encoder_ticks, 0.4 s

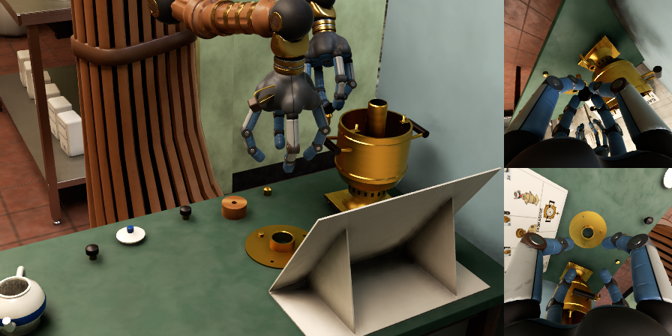R joints -24 17 34 90 -10 -104 -150, 648 -268 242, 0 0 -100, -75 66 0, 79, tips 0 -49 178, 49 0 179, 0 49 179, -49 0 179. L joints -9 -16 -3 112 16 -63 -111, 535 67 209, 47 -36 -81, 51 85 -9, 31, tips 0 15 177, 22 0 178, 1 -35 185, -23 0 179. Torso joints 622. Base. Camera 1418 -1289 908, -56 67 -48, 76 65 3
1779,2245,2432,3072,1938,861,343,79,0,-49,178,49,0,179,0,49,179,-49,0,179,1951,1860,2014,3323,2234,1329,781,31,0,15,177,22,0,178,1,-35,185,-23,0,179,622,0,0,2048

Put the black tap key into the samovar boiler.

1779,2246,2432,3071,1938,861,343,80,0,-49,178,49,0,178,0,50,179,-49,0,179,1953,1911,2017,3268,2229,1336,792,17,0,10,176,23,0,178,0,-26,181,-22,0,179,622,0,0,2048
